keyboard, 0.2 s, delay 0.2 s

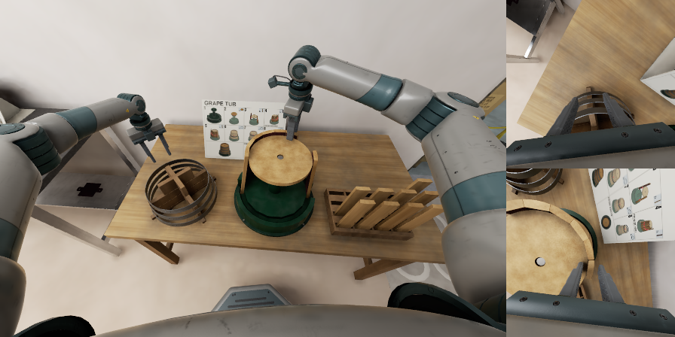R 148 481 549, 5 99 9, 45 -10 89, 36. L -419 643 578, 3 100 -4, 79 0 61, 60. Base. Head -5 52. Camera 787, 0 79 62, 100 0 0

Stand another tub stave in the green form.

R> d6 r20 s5 e3
